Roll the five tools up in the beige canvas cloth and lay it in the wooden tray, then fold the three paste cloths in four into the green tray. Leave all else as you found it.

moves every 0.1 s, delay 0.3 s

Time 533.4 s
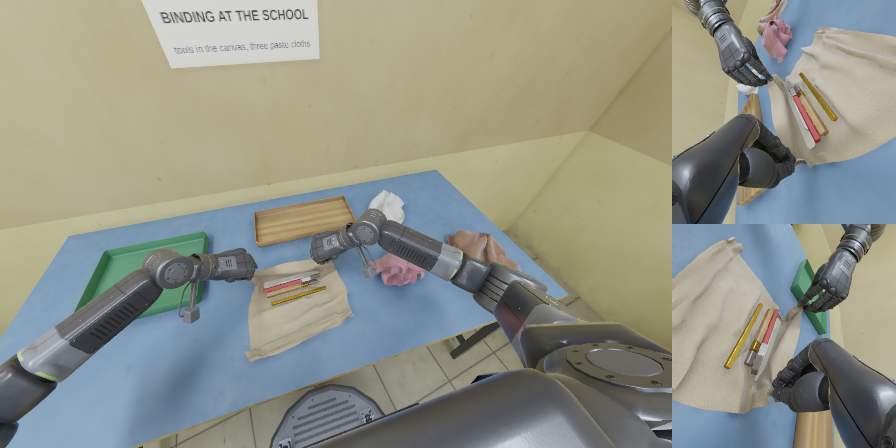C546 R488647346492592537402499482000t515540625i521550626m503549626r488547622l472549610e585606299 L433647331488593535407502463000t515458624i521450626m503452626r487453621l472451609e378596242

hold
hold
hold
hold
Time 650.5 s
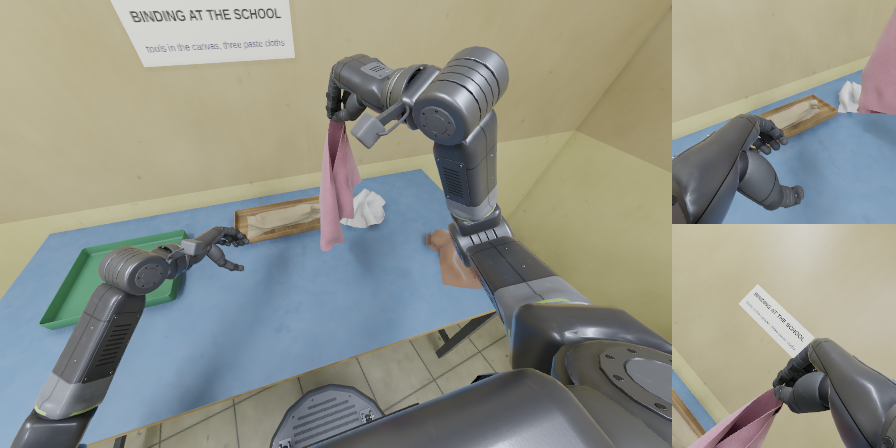C546 R498540354469575558448435555000t515543624i521551626m503552626r487547621l473549610e569587318 L440622335554583516511512401060t515491625i521416625m504416625r488415622l472413609e397618235

L514514525501498480500
L518512522501498480500
L522511519501497480500
L526510517501497480500
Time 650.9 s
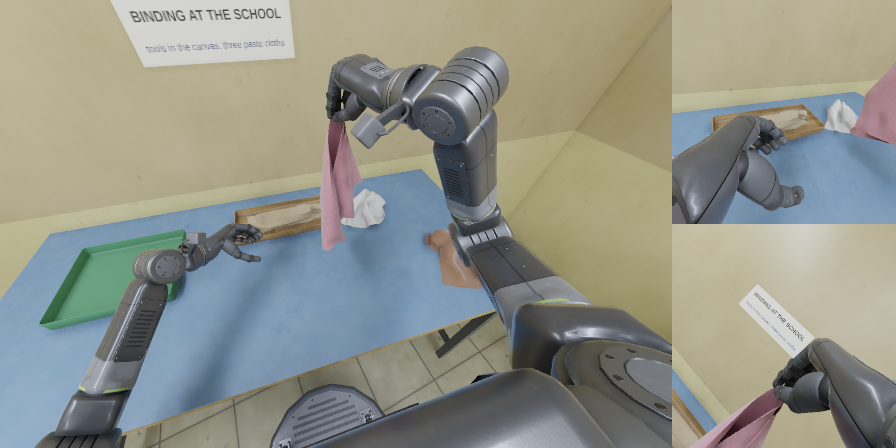C546 R498540354469575558448435555000t515543624i521551626m503552626r487547621l473549610e569587318 L447627345575564516515508401060t515491625i521416625m504416625r488415622l472413609e406622240

L527510516501497481500
L528510516502497481500e525505509
L527510515502496481500e519502510
L524509513501496482500e516501509
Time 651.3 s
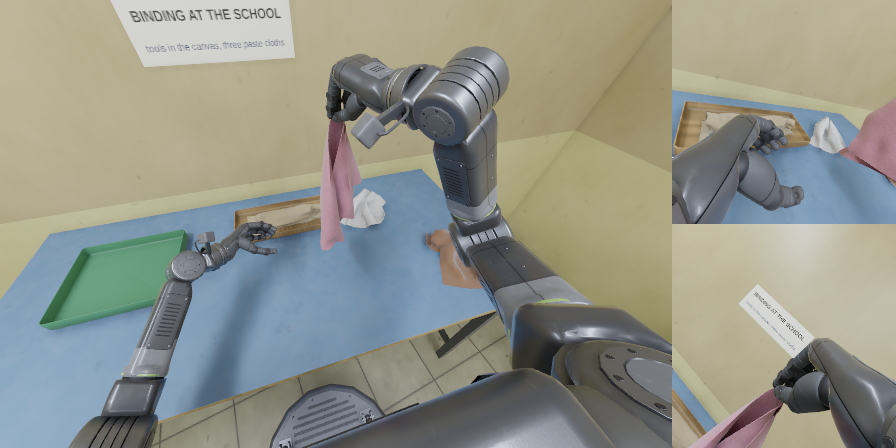C546 R498540354469575558448435556000t515543624i521551626m503552626r487547621l473549610e569587318 L455631353588544519519504402060t515491625i521416625m504416625r488415622l472413609e414625243

L520507511501497485500
L515505508501498489500
L510502506501499492500
hold
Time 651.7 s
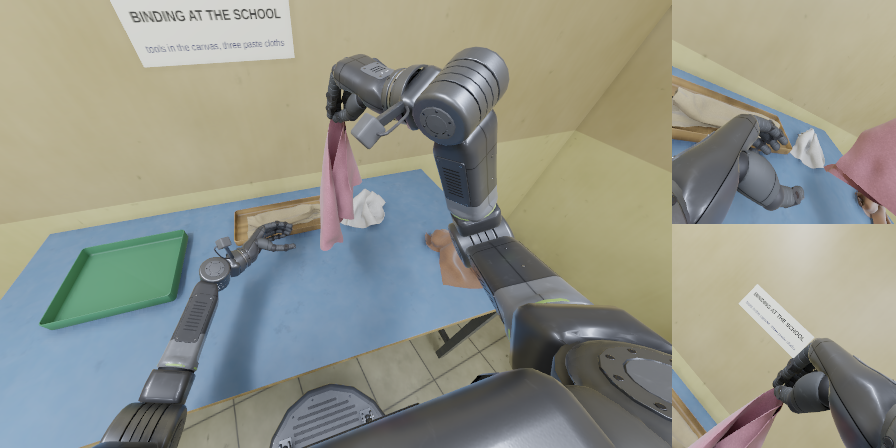C546 R498540354469575558448435555000t515543624i521551626m503552626r487547622l473549610e569587318 L467634360595518524524500403060t515491625i521416625m504416625r488415622l472413609e425626248

L501499500
hold
hold
hold
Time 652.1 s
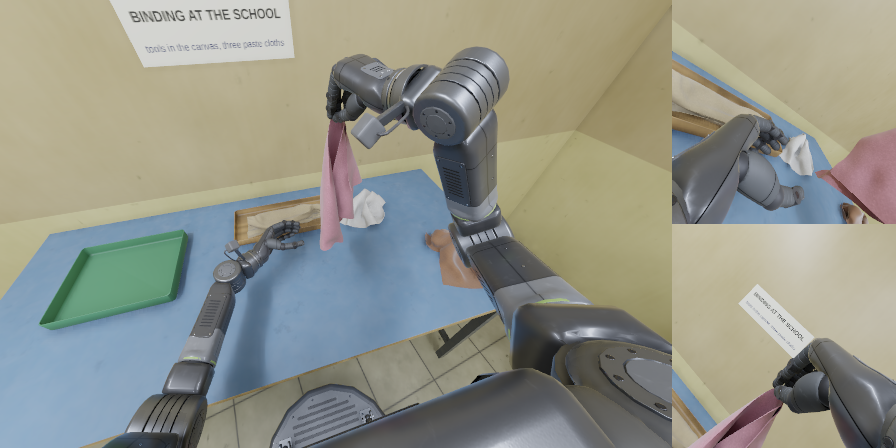C546 R498540354469575558448435555000t515543624i521551626m503552626r487547621l473549610e569587318 L470635362596508525525499403060t515491625i521416625m504416625r488415622l472413609e429627249

L500499499
hold
hold
L499498498
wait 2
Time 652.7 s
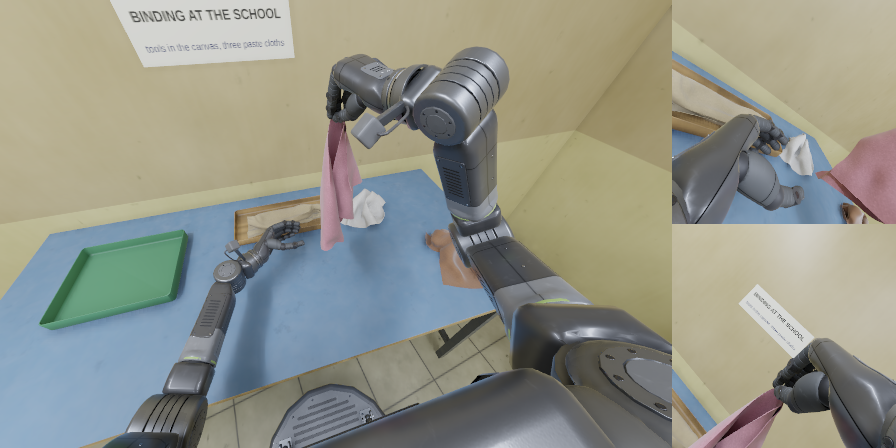C546 R498540354469575558448435555000t515543624i521551626m503552626r487547621l473549610e569587318 L470635362596509525525499403060t515491625i521416625m504416625r488415622l472413609e429627249

L500499499
hold
hold
hold
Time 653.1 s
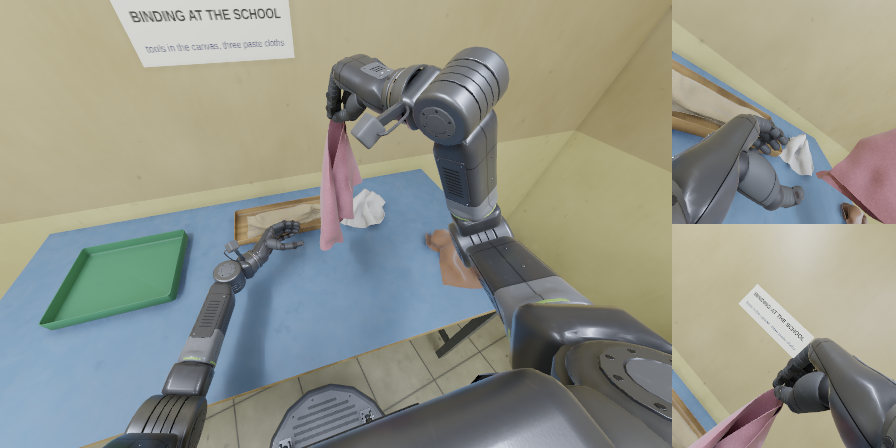C546 R498540354469575558448435555000t515543624i521551626m503552626r487547622l473549610e569587318 L470635362596509525525499403060t515491625i521416625m504416625r488415622l472413609e429627249

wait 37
L511497501
L523496504
L538494507
L545494510
L545494510e514494514
L539496509e505493514
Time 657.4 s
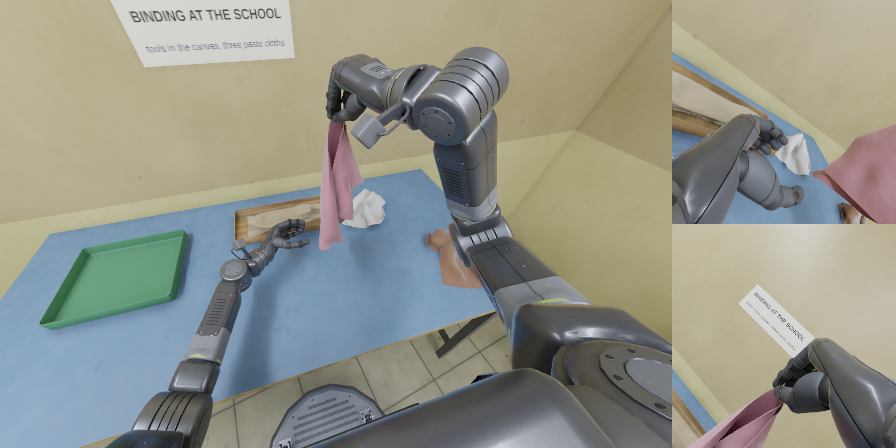C546 R498540354469575558448435555000t515543624i521551626m503552626r487547622l473549610e569587318 L478634364596509525525499403060t515491625i521416625m504416625r488415622l472413609e433626251

L528497506e498493512
R498499498 L519497503e498495509
L509497501
hold
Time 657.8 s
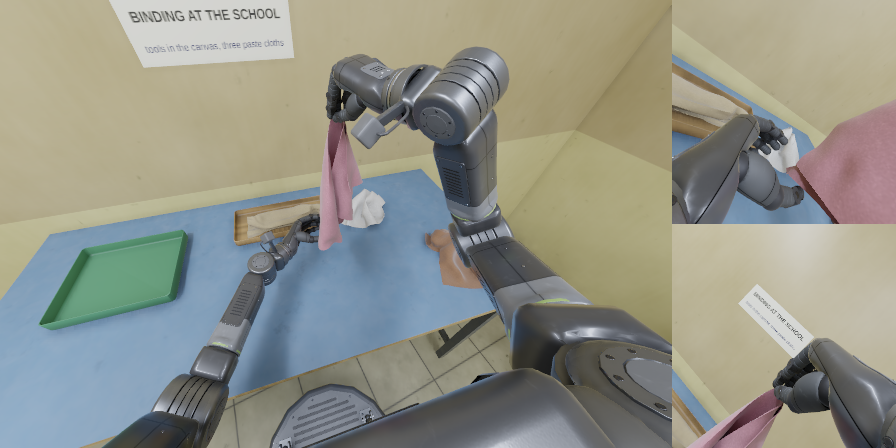C546 R498540354469575558448435556000t515543624i521551626m503552626r487547621l473549610e569587318 L494632367596509525525499403060t515491625i521416625m504416625r488415622l472413609e437624256

hold
hold
hold
hold
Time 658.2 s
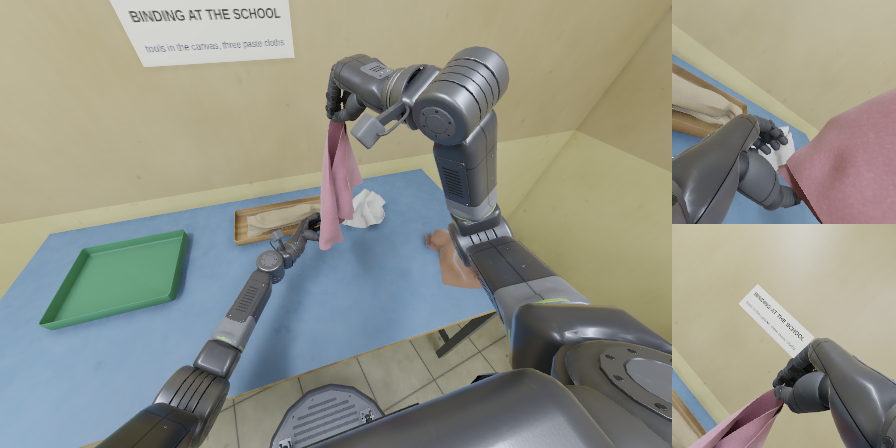C546 R497540354469575558448435555000t515543624i521551626m503552626r487547621l473549610e569587318 L496632368596509525525499403060t515491625i521416625m504416625r488415622l472413609e437623257

hold
hold
hold
hold
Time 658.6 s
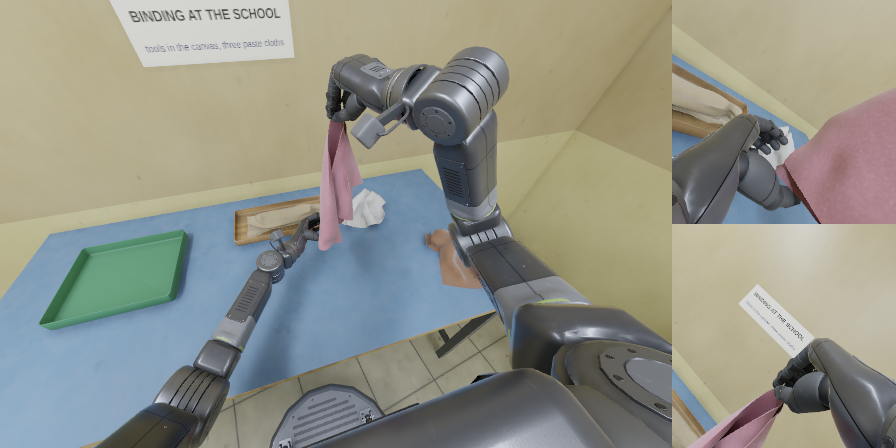C546 R498540354469575558448435555000t515543624i521551626m503552626r487547621l473549610e569587318 L496632368596509525525499403060t515491625i521416625m504416625r488415622l472413609e437623257

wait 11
Lt500499500i500501500m500501500l500501500
Lt500495500i500505500m500505500r500505500l500506500
hold
Li500505500m500505500r500505500l500505500
Lt500496500i500505500m500505500r500505500l500506500
Lt500496500i500505500m500505500r500505500l500506500
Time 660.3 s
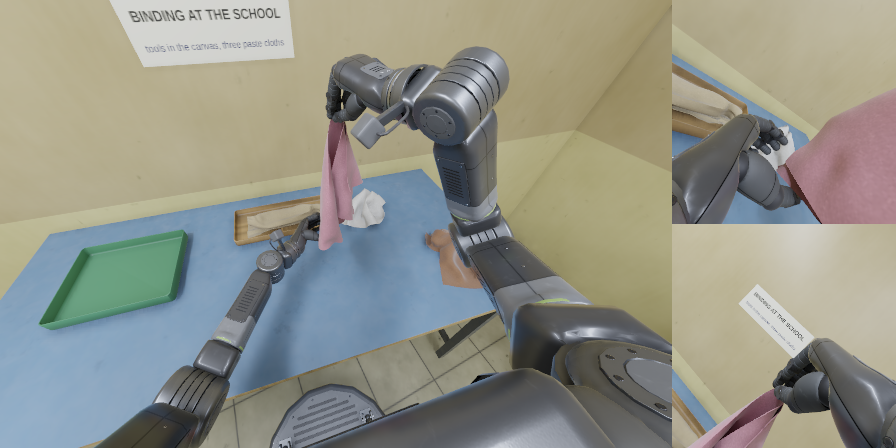C546 R498540354469575558448435555000t515543624i521551626m503552626r487547621l473549610e569587318 L496632368596509525525499403057t515490625i521417625m504417625r488416622l472415609e437623257

Li500505500m500505500r500505500l500506500
Lt500496500i500505500m500505500r500505500l500506500
Lt500495500i500505500m500505500r500505500l500505500
Lt500495500i500505500m500505500r500505500l500506500
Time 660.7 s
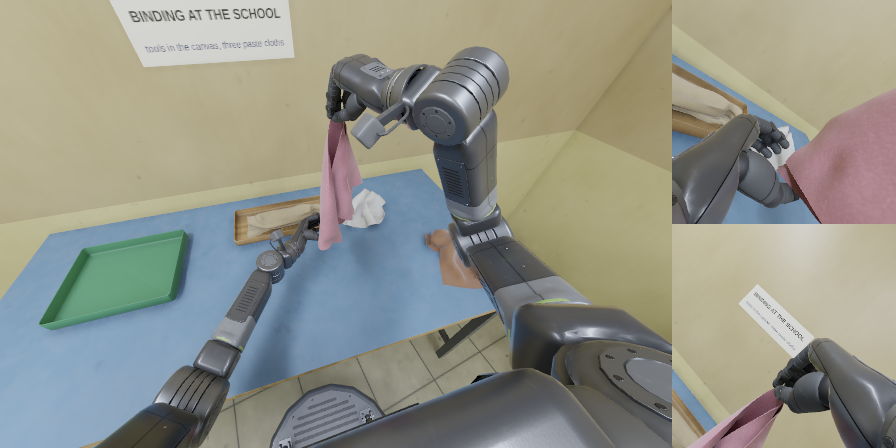C546 R498540354469575558448435555000t515543624i521551626m503552626r487547621l473549610e569587318 L496632368596509525525499403044t515484625i521425625m504424625r488424622l472424609e437623257

Lt500495500i500505500m500505500r500506500l500505500
Lt500494500i500505500m500505500r500506500l501505500
Lt500494500i500505500m500505500r500506500l501505500
Lt500494500i500505500m500505500r500506500l500505500
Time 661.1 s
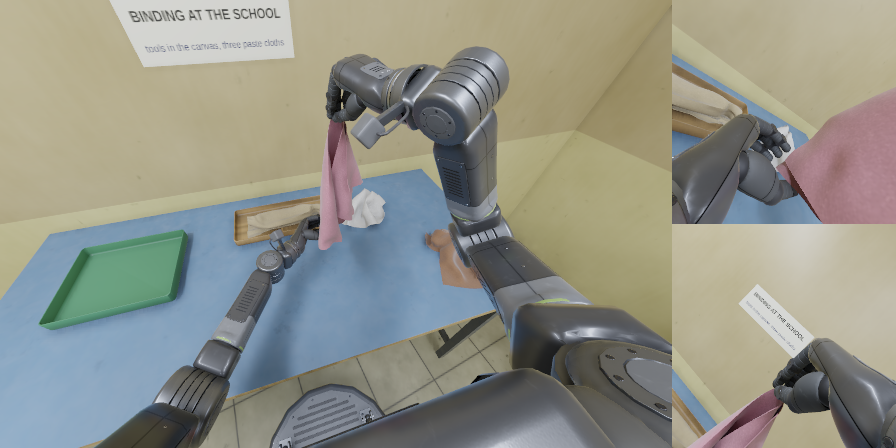C546 R498540354469575558448435555000t515543624i521551626m503552626r487547621l473549610e569587318 L496632368596509525525499403033t515479625i521431625m504431625r488430622l472431609e437623257

Lt500494500i500505500m500505500r500506500l500505500
Lt500494500i500505500m500505500r500506500l500505500
Lt500494500i500505500m500505500r500506500l500505500
Lt500494500i500505500m500505500r500506500l500505500
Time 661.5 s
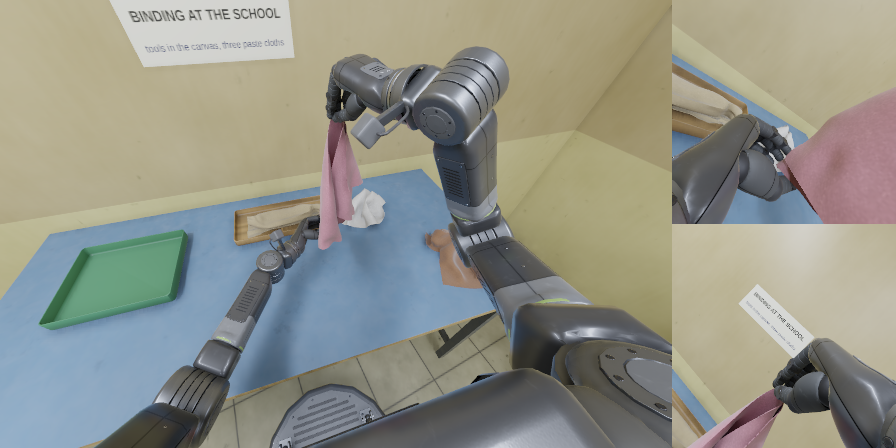C546 R498540354469575558448435555000t515543624i521551626m503552626r487547621l473549610e569587318 L496632368596509525525499403020t515472625i521437625m504437625r488437622l472437609e437623257

Lt500494500i500506500m500505500r500506500l500505500
Lt500494500i500506500m500505500r500506500l500505500
Lt500494500i500506500m500506500r500506500l500505500
Lt500493499i500506499m500506499r500506499l500505500
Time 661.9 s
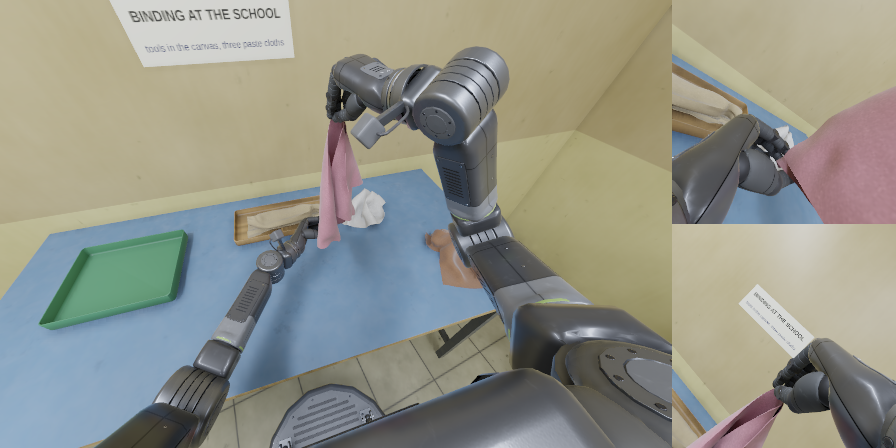C546 R498540354469575558448435555000t515543624i521551626m503552626r487547621l473549610e569587318 L496632368596509525525499403007t515465625i521443626m504443626r488445622l472443609e437623257

Lt500492499i500507498m500506499
Lt500493499m500505499
Lt500491497m500502499
Lt501485495i499510497m500504498
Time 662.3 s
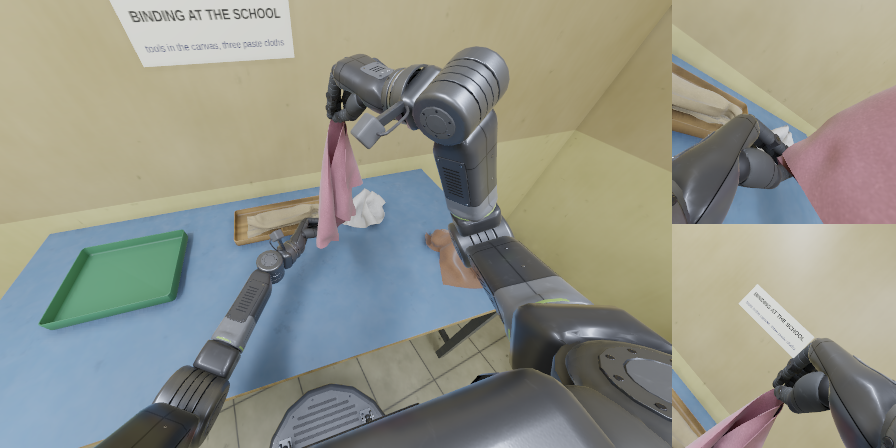C546 R498540354469575558448435555000t515543624i521551626m503552626r487547621l473549610e569587318 L496632368596509525525499403000t515461626i521447626m504448626r488451622l472449609e437623257

Lt502480493i498512496m500505497
hold
Lt502480493
hold
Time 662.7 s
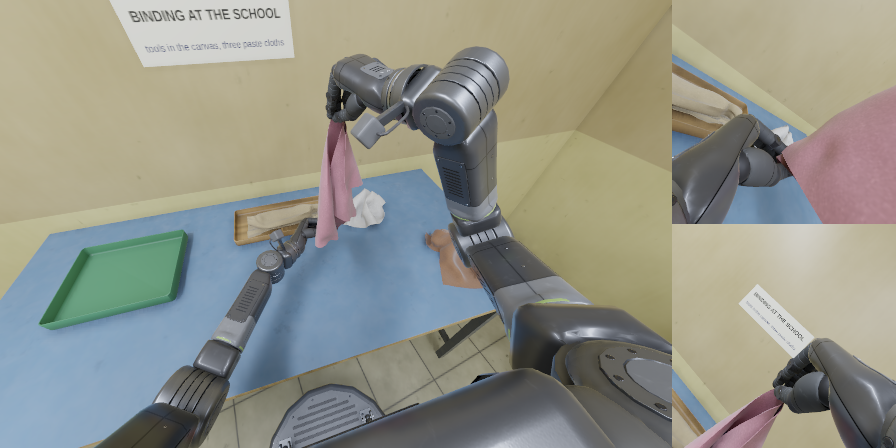C546 R498540354469575558448435555000t515543624i521551626m503552626r487547622l473549610e569587318 L496632368596509525525499403000t515461626i522448626m504449626r488453621l472451609e437623257

hold
hold
hold
R499504499498500500500 L490494495500500503500
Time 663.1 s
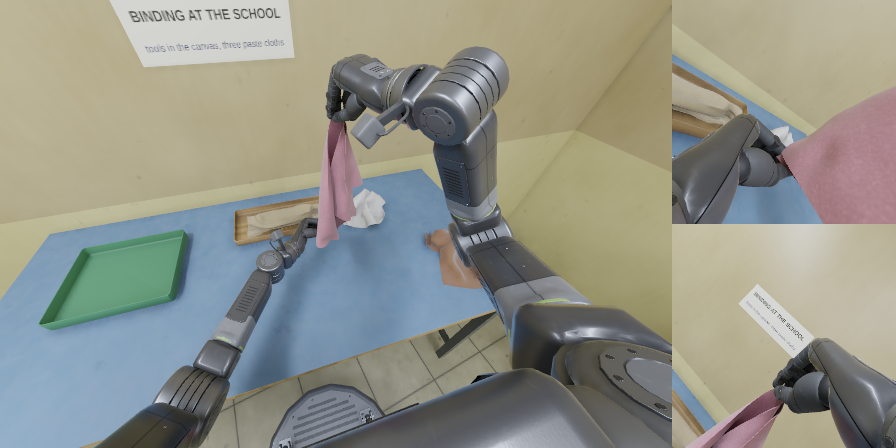C546 R498540354469575558448435555000t515543624i521551626m503552626r487547622l473549610e569587318 L496632368596509525525499403000t514460626i521448626m503449626r488453621l472451609e437623257

R499510500495499501500 L480488491500501507500
R499517500493499502500 L466482487500501512500
R499522500492499503500 L459479484500502514500
R500525500491499503500 L456477483501502515500
